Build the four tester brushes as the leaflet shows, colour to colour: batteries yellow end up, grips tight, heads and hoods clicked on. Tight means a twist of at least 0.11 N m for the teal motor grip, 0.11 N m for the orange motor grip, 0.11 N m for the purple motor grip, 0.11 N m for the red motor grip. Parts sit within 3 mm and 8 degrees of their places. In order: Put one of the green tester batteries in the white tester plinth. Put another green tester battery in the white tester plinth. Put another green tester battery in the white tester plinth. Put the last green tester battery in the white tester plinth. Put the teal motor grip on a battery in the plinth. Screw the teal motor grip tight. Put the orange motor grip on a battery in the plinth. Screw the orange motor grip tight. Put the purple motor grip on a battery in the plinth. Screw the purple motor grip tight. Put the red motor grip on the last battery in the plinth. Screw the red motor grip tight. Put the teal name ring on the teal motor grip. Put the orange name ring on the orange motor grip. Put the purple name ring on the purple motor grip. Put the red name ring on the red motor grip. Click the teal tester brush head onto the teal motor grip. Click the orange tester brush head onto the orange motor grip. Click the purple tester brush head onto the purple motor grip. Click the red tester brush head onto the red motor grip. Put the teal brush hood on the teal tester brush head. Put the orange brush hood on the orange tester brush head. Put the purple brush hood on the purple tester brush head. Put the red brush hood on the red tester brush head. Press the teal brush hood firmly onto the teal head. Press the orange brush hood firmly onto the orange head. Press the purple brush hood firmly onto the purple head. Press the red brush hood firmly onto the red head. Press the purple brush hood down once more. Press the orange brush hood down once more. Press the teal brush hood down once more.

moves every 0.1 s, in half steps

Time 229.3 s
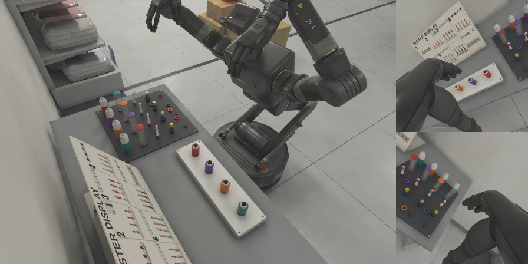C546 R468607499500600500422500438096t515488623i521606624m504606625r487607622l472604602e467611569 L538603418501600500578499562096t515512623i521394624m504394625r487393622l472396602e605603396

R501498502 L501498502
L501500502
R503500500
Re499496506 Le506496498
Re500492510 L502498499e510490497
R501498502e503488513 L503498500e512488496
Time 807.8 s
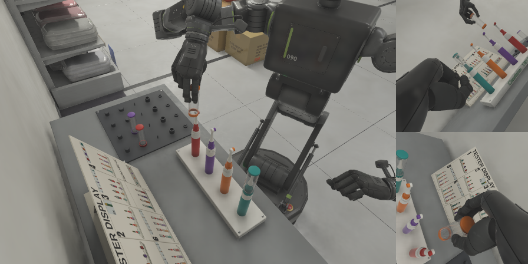C546 R500605381498600500470499405022t514527624i524563626m507564626r490543556l478542551e475594466 L596657340422561489562577484000t535435602i521458564m506460564r490462559l478463555e707603365

R570498422t503518495
R564496427
R561496435
R555496445e531484433
R547498454
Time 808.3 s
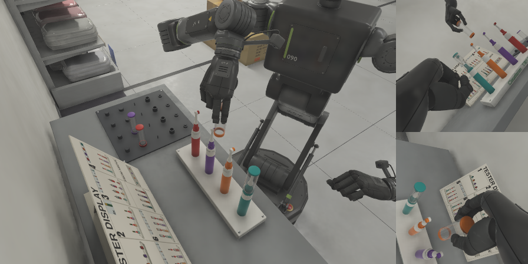C546 R517605362498600500470500405022t515527624i524564626m507564626r490543556l478542551e483591444 L596657340422561489562577485000t535435602i521458564m506460564r490462559l478463555e707603365

R540498460
R528508472
R520518484
R511522494
R502518499
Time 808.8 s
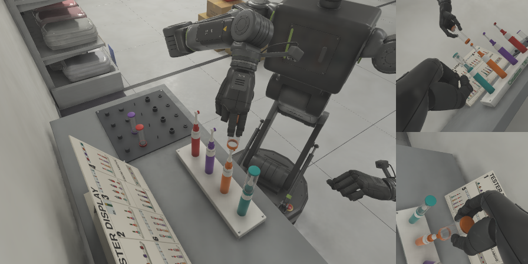C546 R525608355498600500470499405022t515527624i524564626m507563626r490543556l478542551e488591436 L596657340422561489562577485000t535435602i521458564m506460564r490462559l478463555e707603365

R498510501
R498502504
hold
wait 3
R498498504
R497498505
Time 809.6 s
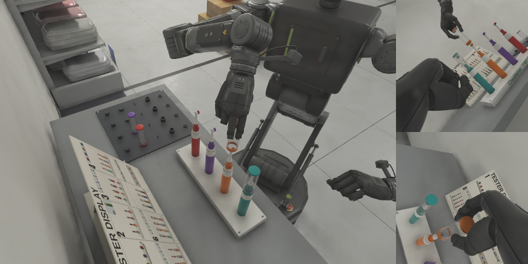C546 R524610355498600500470499405022t515527624i524564626m507563626r490543556l478542551e487592436 L596657340422561489562577485000t535435602i521458564m506460564r490462559l478463555e707603365

hold
hold
hold
R501500504
R501502504499500498500
R499504506497500497500
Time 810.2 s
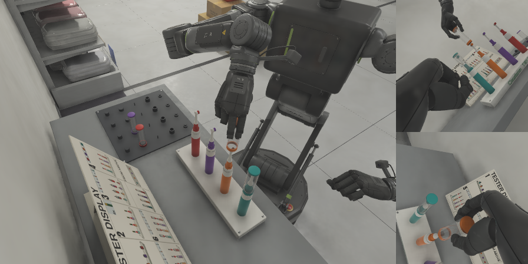C546 R524610356498600499470499405022t515527624i524564626m507563626r490543556l478542551e487593437 L596657340421561489562577485000t535435602i521458564m506460564r490462559l478463555e707603365

R498504504
R498504504499500498500
R500506503
R501510502
R501514502
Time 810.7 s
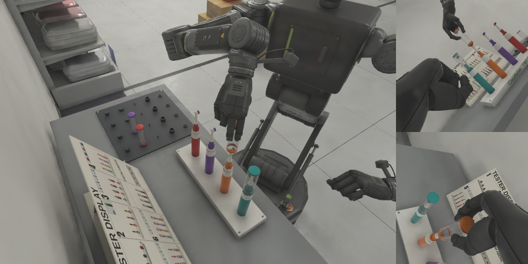C546 R525612356499600499470498405022t515527624i524564626m507563626r490543556l478542551e486595438 L596657340421561489562577485000t535435602i521458564m506460564r490462559l478463555e707603365

R498518501
R498520501t500518495i498491497m499491497
R498524501
R498524501
R498524504
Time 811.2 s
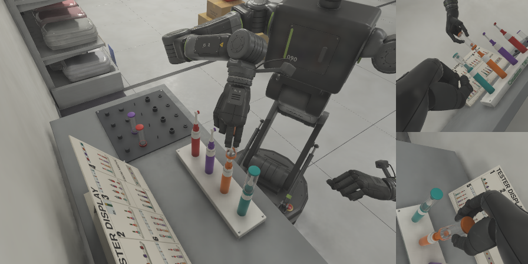C546 R524619355499600499470498405022t514527624i523563625m506564626r490543556l478542551e486598439 L596657340422561489562577485000t535435602i521458564m506460564r490462559l478463555e707603365

R498524504
R500524503
R500522503
R500520503
R500518503
